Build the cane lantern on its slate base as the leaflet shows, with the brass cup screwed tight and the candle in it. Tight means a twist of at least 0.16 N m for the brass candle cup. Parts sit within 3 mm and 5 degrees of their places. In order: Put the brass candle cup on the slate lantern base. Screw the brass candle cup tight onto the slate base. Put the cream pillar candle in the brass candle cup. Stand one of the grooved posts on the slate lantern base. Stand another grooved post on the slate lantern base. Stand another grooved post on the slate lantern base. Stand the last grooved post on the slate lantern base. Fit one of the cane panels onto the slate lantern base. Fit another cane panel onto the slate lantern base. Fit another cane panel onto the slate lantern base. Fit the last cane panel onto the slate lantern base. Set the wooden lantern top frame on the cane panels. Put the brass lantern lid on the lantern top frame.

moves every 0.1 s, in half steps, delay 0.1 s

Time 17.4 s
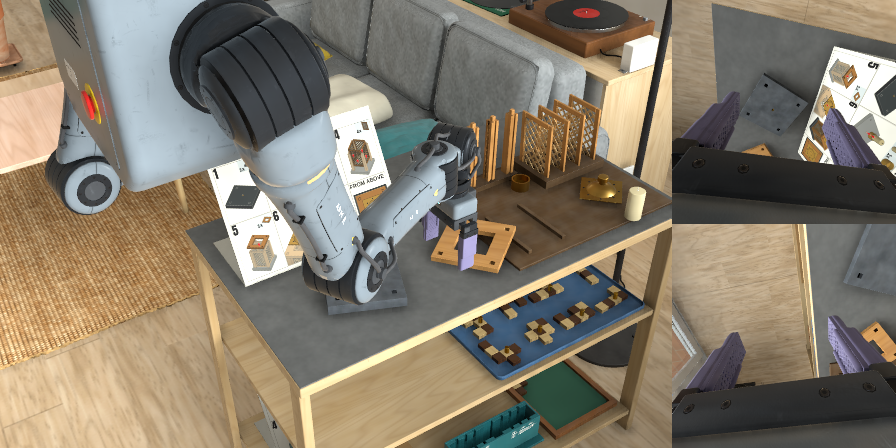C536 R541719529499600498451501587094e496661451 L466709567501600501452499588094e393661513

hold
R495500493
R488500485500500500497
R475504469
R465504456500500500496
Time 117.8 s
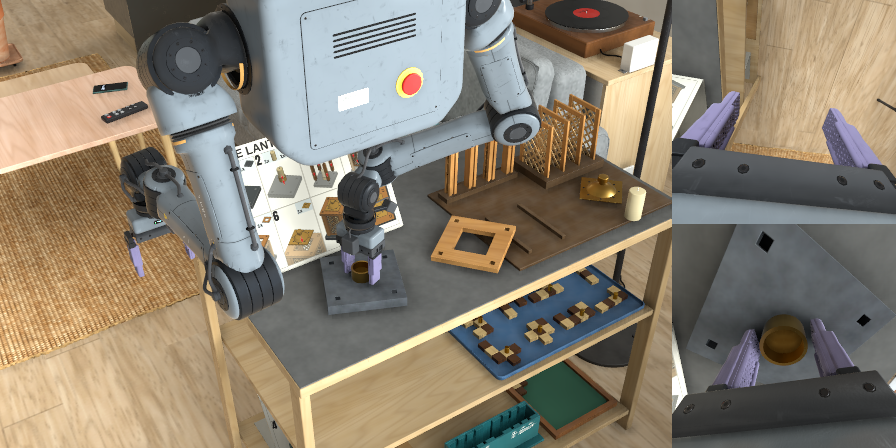C536 R502775584500600502584501445058e579687595 L404740555499600501411499454094e457692481

R500500497500494500500
hold
R500500500500500500497
R498500501
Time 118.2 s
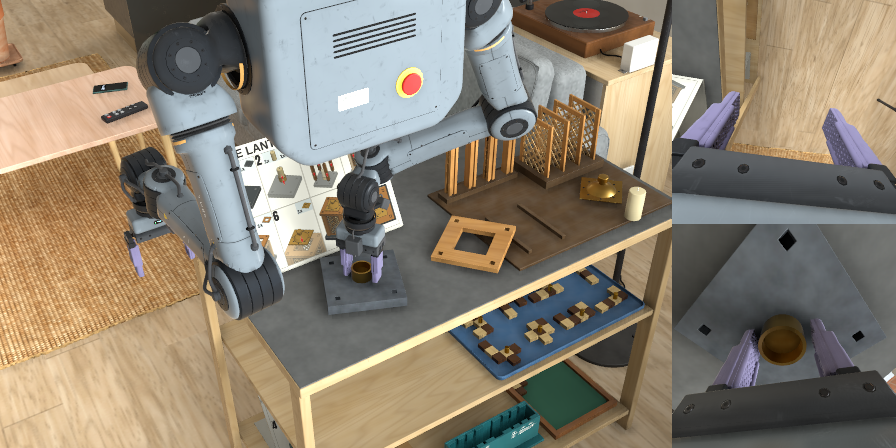C536 R502775584500600502590501457058e578687598 L404740555499600501411499454094e457692481

hold
R500500500500502500497
hold
R500500500500500500497
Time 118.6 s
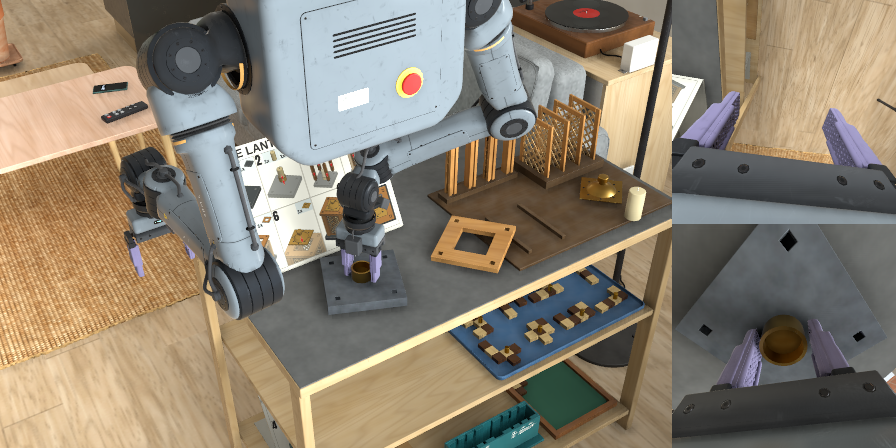C536 R502775584500600502590501457053e578687597 L404740555499600501411499454094e457692481

hold
R500500500500500500497
hold
R500500500500500500497
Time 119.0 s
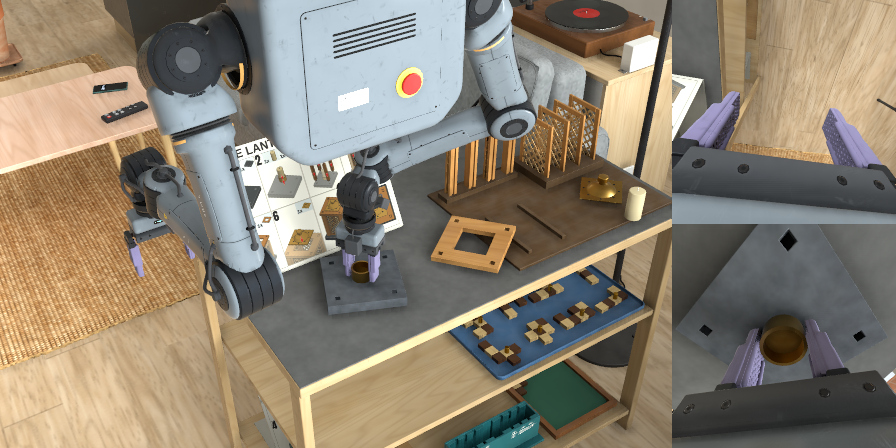C536 R502775584500600502590501457047e578687597 L404740555499600501411499454094e457692481

hold
hold
hold
hold
R502500499500530500500
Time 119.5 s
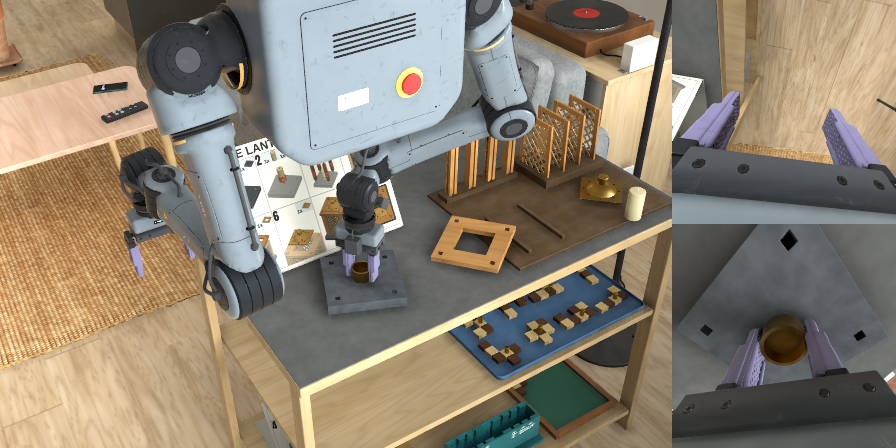C536 R502775584500600502590501457046e578687597 L404740555499600501411499454094e457692481

R502500499500562500500
R502500499500572500500
R502500499500572500500
R502500499500572500500
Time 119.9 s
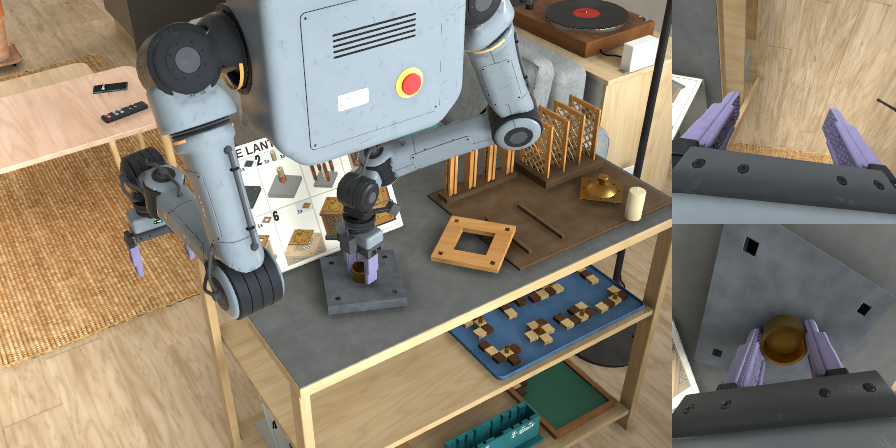C536 R502775584501600502564501423046e580688591 L404740555499600501411499454094e457692481

R502500499500574500500
R502500499500574500500
R502500499500572500500
R502500499500572500500
